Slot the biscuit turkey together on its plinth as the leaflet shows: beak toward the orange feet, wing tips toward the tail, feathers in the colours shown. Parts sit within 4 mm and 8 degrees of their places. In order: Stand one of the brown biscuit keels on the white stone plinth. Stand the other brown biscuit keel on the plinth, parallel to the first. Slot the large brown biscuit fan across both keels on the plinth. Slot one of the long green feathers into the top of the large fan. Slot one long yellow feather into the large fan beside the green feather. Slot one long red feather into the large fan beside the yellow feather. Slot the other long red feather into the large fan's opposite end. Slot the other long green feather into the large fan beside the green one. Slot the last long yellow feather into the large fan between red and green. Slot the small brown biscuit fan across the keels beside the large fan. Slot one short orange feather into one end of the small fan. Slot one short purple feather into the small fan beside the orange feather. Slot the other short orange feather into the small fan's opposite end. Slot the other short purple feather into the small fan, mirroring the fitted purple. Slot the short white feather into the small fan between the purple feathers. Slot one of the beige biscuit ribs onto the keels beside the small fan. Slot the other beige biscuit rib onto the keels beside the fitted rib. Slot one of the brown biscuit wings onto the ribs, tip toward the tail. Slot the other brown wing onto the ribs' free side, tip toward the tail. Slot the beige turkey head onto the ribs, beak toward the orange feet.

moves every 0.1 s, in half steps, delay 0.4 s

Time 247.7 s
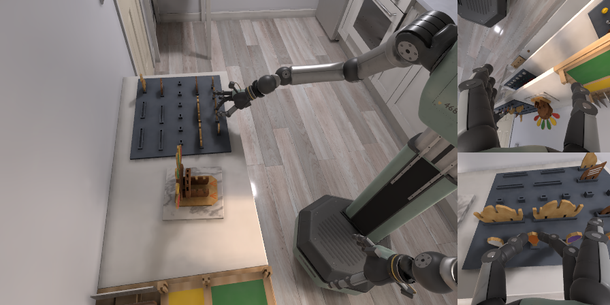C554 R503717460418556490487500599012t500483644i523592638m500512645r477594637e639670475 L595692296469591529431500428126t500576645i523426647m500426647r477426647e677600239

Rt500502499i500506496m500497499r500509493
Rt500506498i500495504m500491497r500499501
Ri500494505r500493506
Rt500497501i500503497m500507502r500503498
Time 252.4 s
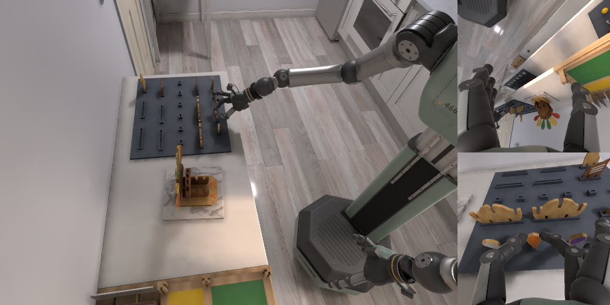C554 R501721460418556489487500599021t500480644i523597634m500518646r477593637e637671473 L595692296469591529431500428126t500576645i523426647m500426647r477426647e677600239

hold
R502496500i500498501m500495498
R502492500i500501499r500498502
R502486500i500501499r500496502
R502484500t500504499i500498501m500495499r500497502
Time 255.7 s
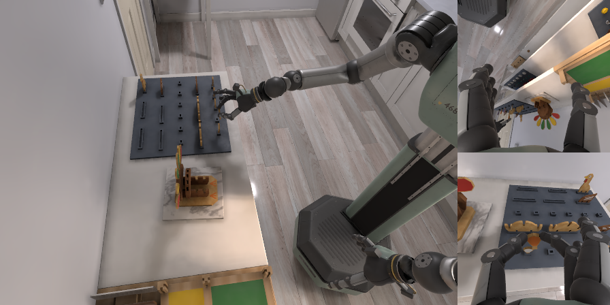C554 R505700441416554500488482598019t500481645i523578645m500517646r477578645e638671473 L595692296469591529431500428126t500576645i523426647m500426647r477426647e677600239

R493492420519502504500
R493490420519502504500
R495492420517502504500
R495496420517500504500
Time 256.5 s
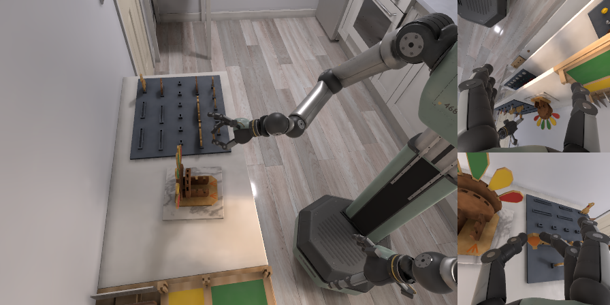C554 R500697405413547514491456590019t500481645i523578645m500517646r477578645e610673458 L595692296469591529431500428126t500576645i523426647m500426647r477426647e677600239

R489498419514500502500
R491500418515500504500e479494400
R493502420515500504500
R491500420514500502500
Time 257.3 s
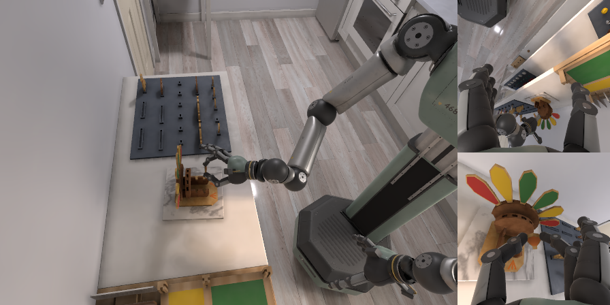C554 R495697369411538524494436577018t500481645i523578645m500517646r477578645e595674416 L595692295469591529431500428126t500576645i523426647m500426647r477426647e678600239

R470502463508500501500
R464506488
R464508504
R470506505
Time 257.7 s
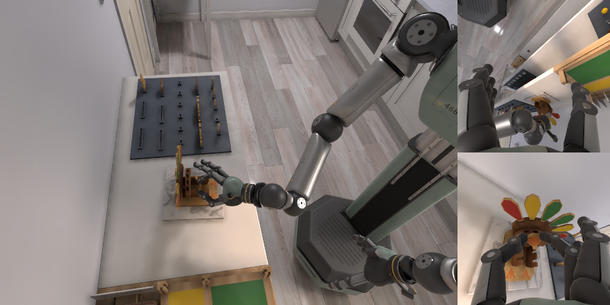C554 R491697352410532529496428569018t500481645i523578645m500517646r477578645e594668395 L595692295469591529431500428126t500576645i523426647m500426647r477426647e678600239

R485502506
hold
R502498504
hold
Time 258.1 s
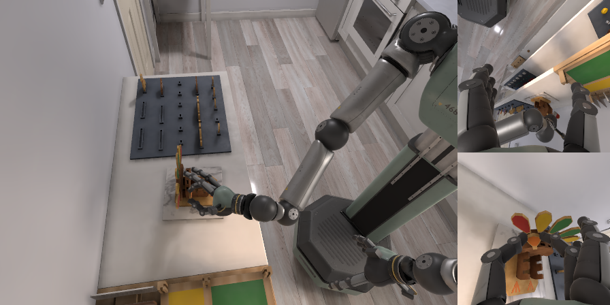C554 R483699347410530530497425566018t500481645i523578645m500517646r477578645e592662384 L595692295469590529431500428126t500576645i523426647m500426647r477426647e678600239

hold
hold
R500498504
R501498506
hold
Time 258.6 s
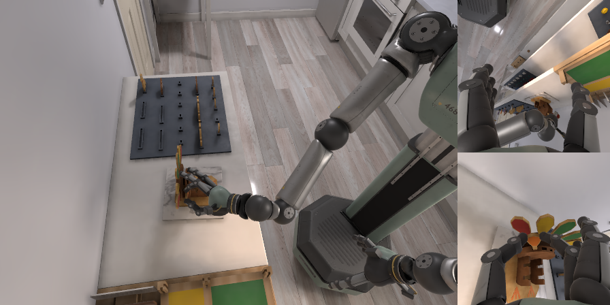C554 R481699347410531530497425566018t500481645i523578645m500517646r477578645e592661384 L595692295469590529431500428126t500576645i523426647m500426647r477426647e678600239

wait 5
R502496504
hold
R502498504
R502500500498502502500
hold
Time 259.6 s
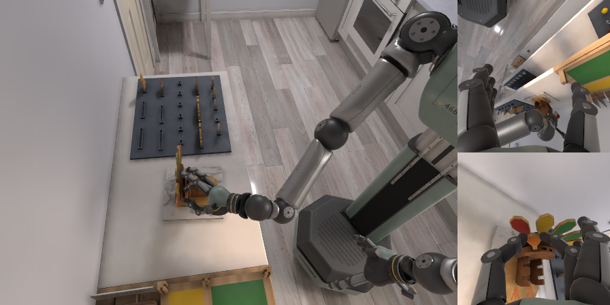C554 R481699348410531530496425566018t500481645i523578645m500517646r477578645e592661384 L595692295469590529431500428126t500576645i523426647m500426647r477426647e678600239

R500500502
hold
R503500506
R503500506
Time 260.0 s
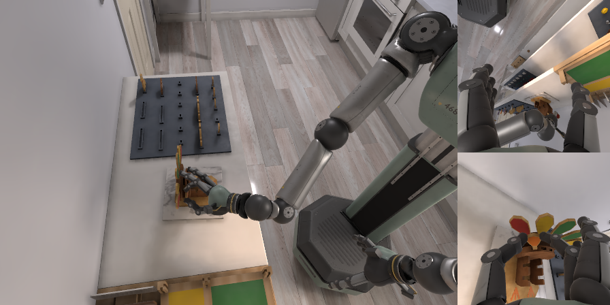C554 R481700348410530530497425566018t500481645i523578645m500517646r477578645e592661383 L595692295469590529431500428126t500576645i523426647m500426647r477426647e678600239

R501500508
R501500508
R503502508
R503504510
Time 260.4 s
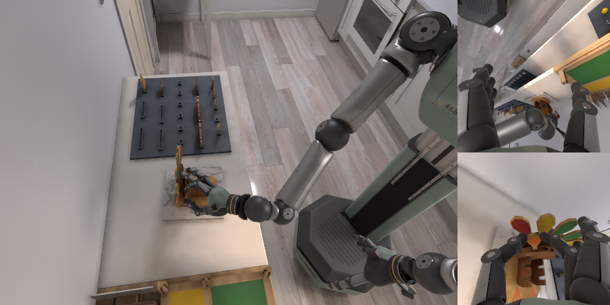C554 R481700347410530531498426567018t500481645i523578645m500517646r477578645e592660383 L595692295469590529431500428126t500576645i523426647m500426647r477426647e678600239

R501504510
R501502510
R501502508
R501502508e494498503
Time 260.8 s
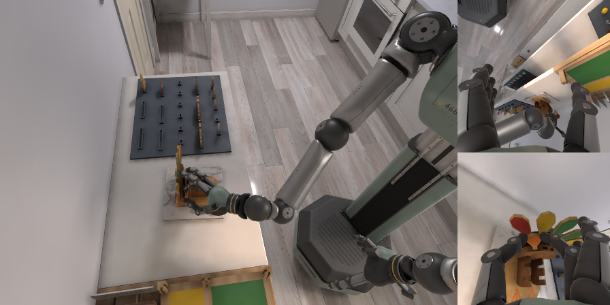C554 R481701348410530531498426567018t500481645i523578645m500517646r477578645e592661383 L595692295469590529431500428126t500576645i523426647m500426647r477426647e678600239

R501502508
R501502510
R503502508
R503502508
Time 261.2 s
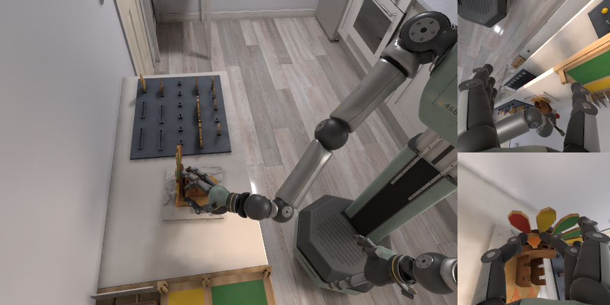C554 R481702350410530531498425567018t500481645i523578645m500517646r477578645e592661384 L595692295469590529431500428126t500576645i523426647m500426647r477426647e678600239

hold
R501500506
hold
hold
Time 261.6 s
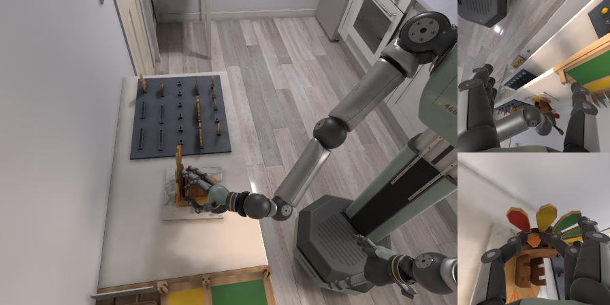C554 R481703351410530531498426567018t500481645i523578645m500517646r477578645e591662386 L595692295469590529431500428126t500576645i523426647m500426647r477426647e678600239

hold
hold
hold
hold
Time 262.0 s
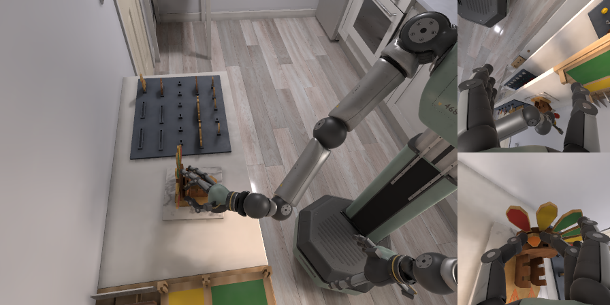C554 R480704352410530531498426567018t500481645i523578645m500517646r477578645e591662386 L595692295469590529431500428126t500576645i523426647m500426647r477426647e678600239

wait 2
Rt500504499m500495499
Rt500501500m500499500
Rt500499500m500501500
hold
Rt500499500
Rt500498500m500501500
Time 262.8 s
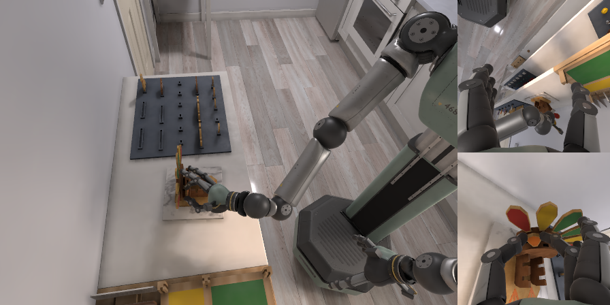C554 R480704352410530531498425567019t500481645i523578645m500517646r477578645e591662386 L595692295469590529431500428126t500576645i523426647m500426647r477426647e678600239

Rt500496500m500504500
Rt500492500i500510495m500509500r500510495
Ri500515491m500507500r500515491
Ri500518488r500518488
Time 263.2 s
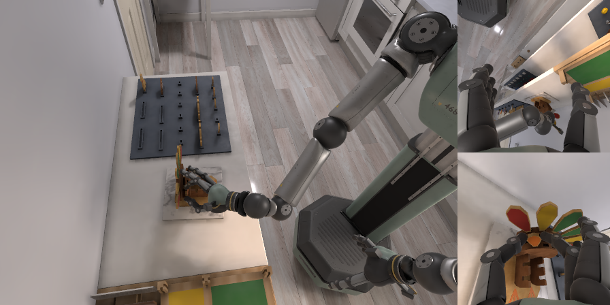C554 R480704352410530531498425567021t500480645i523578645m500519646r477578645e591662386 L595692295469590529431500428126t500576645i523426647m500426647r477426647e678600239

Ri500513491r500513491
Ri500509493r500509493
Ri500506495r500506495
hold
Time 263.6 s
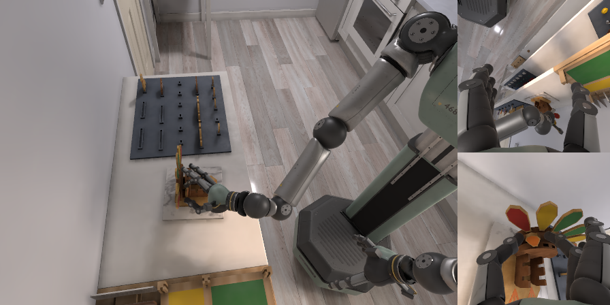C554 R480704352410530531498426567035t500473645i523589639m500526646r477589639e592662386 L595692295469590529431500428126t500576645i523426647m500426647r477426647e678600239

hold
R520490498t500498500m500502500
R538484494
R551482502498500498500
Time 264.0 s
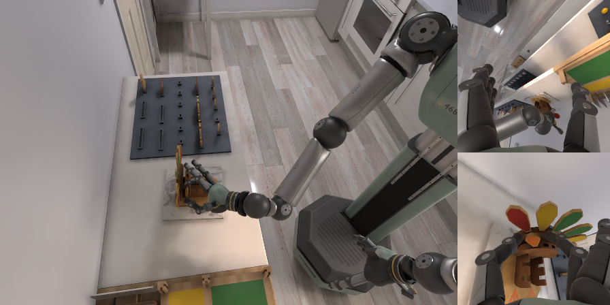C554 R480704352410530531498426567038t500472645i523601630m500527646r477601631e592662386 L595692295469590529431500428126t500576645i523426647m500426647r477426647e678600239

R552482518494500499500
R540488550490500499500
R523492578486500498500e500530595
R512496593483502496500
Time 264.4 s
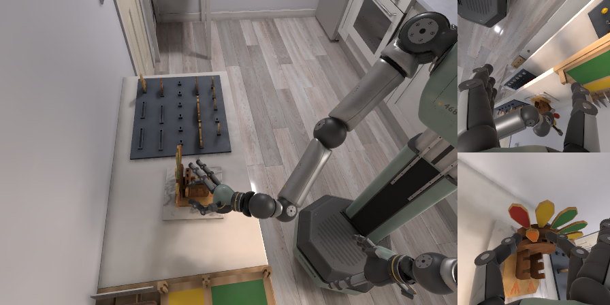C554 R485702350410530530497426567040t500470645i523602629m500528646r477602630e593664388 L595692295469590529431500428126t500576645i523426647m500426647r477426647e678600239

R512498595481500496500
R514498593481500496500
R512496593484500498500e512508607
R512496591484500498500
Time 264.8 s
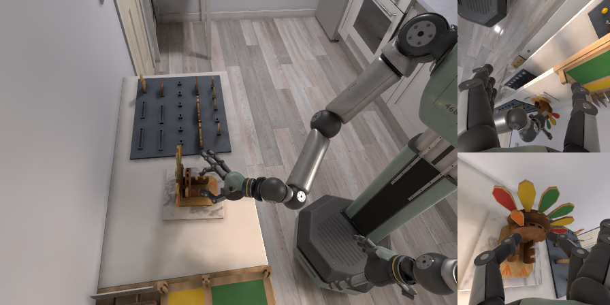C554 R493700362410535527496432573041t500470645i523602629m500529646r477602629e595672404 L595692295469590530431500428126t500576645i523426647m500426647r477426647e678600239

R512498591483500496500
R514496591483500496500
R514496591483500496500
R514496589484498498500e547484601
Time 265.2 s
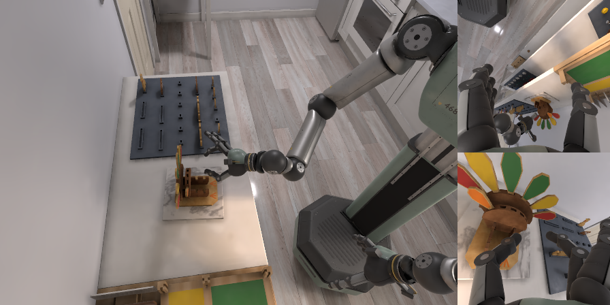C554 R496700382411540522494442582041t500470645i523602629m500529646r477602629e598675428 L595692295469590529431500428126t500576645i523426647m500426647r477426647e678600239

R514498589484498498500
R514498589483500496500
R512498591485500496500
R512500591488498497500e568488553
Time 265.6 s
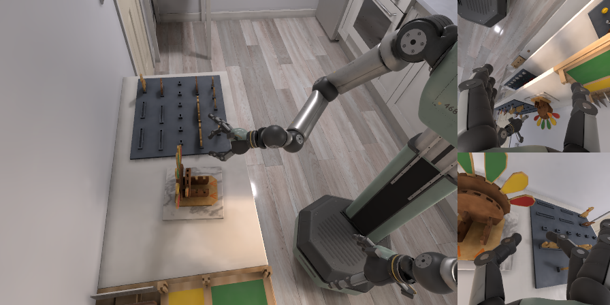C554 R498699401413546516492454588041t500470645i523602629m500529646r477602629e605674450 L595692296469590529431500428126t500576645i523426647m500426647r477426647e678600239

R510502591488498499500r500501500
R510504591490500499500
R510504589490500497500e550484531
R510502589490500497500
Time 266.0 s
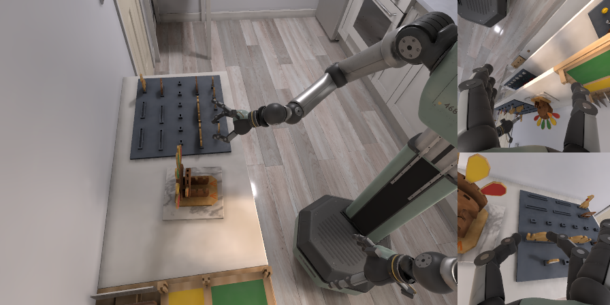C554 R501700421414550511491464593041t500470645i523602629m500529646r477602629e620671468 L595692296469591529431500428126t500576645i523426647m500426647r477426647e678600239

R508504592490500497500
R508506590490498497500e527482525
R508506590490498497500
R510504589490500499500e521478526
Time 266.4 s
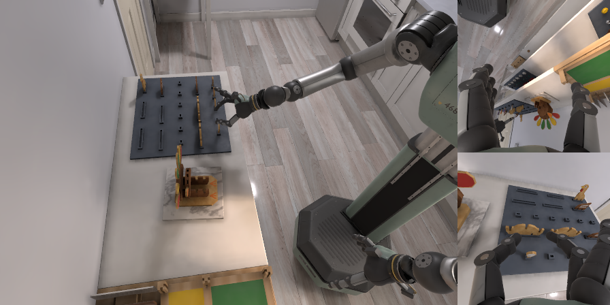C554 R503700440414551506490472595041t500470645i523602629m500529646r477603629e633668476 L595692296469591529431500428126t500576645i523426647m500426647r477426647e678600239

R512504591492500499500
R512504593492500497500
R512504589490500497500
R510504589490500497500e504476520
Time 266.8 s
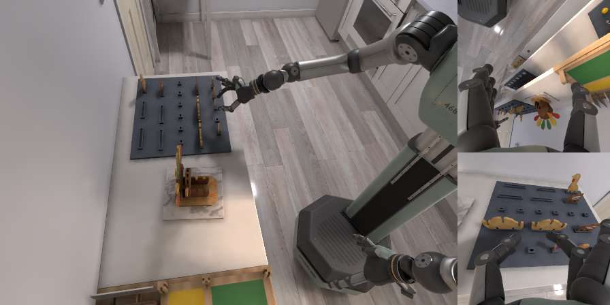C554 R505702460415553501489480597041t500470645i523602629m500529646r477603629e640664482 L595692296469591529431500428126t500576645i523426647m500426647r477426647e677600239

R510504589490500497500
R510504591490500499500
R510504591492500499500
R510504589492500497500e482470522
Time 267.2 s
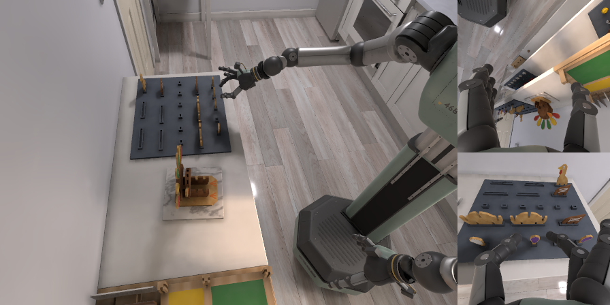C554 R507704480416555497488488599041t500470645i523602629m500529646r477603629e644660486 L595692296469591529431500428126t500576645i523426647m500426647r477426647e677600239

R507508586492500497500
R494520575494500499500
R479532563496500500500
R470536541498500500500
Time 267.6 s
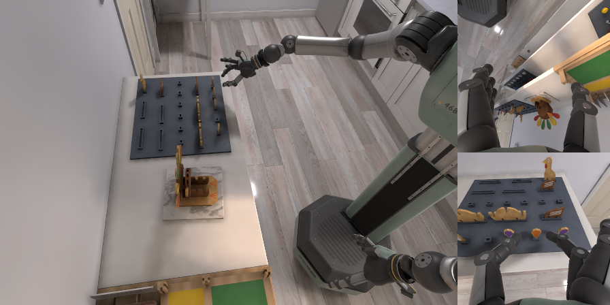C554 R509705500417555493488495599041t500470645i523602629m500529646r477603629e643655490 L595692296469591529431500428126t500576645i523426647m500426647r477426647e677600239

R468534522
R471526509
R480516502
R492506501
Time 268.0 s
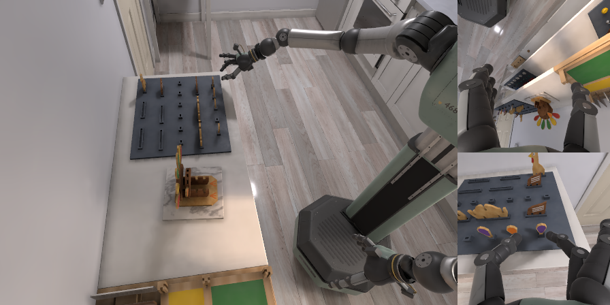C554 R506711515418556490488500599041t500470645i523602629m500529646r477603629e634650493 L595692296469591529431500428126t500576645i523426647m500426647r477426647e677600239

hold
hold
hold
hold
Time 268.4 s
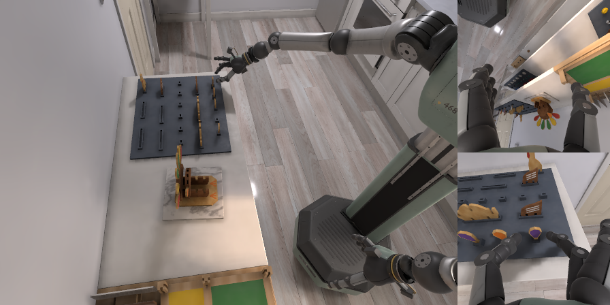C554 R500717517418556490488500599041t500470645i523602629m500529646r477603629e624650491 L595692296469591529431500428126t500576645i523426647m500426647r477426647e678600239

hold
R502498496
R503498494
R504496496
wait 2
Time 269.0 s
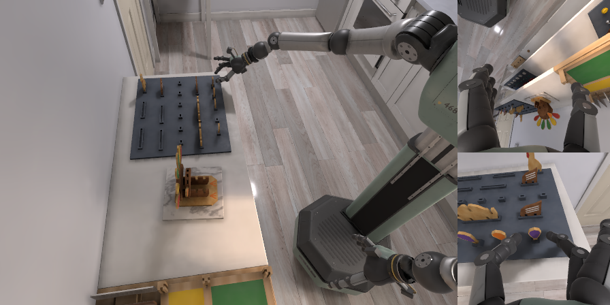C554 R500717517418556490488500599041t500470645i523602629m500529646r477603629e623650491 L595692296469591529431500428126t500576645i523426647m500426647r477426647e678600239

hold
hold
hold
hold
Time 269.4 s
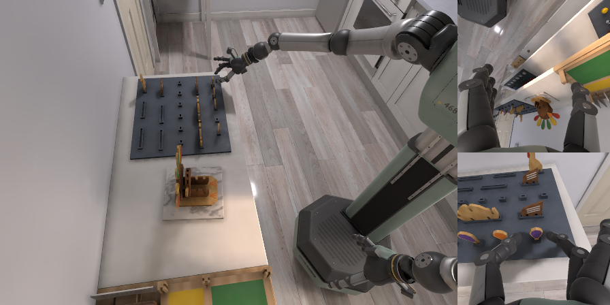C554 R500717517418556490488500599041t500470645i523602629m500529646r477603629e623650490 L595692296469591529431500428126t500576645i523426647m500426647r477426647e678600239

hold
R502498500
R500500500500500502500
R496504502499500506500
R492508503499498512500
R488510503500498514500
R488510503499500510500
R488506501499500506500
R492502501
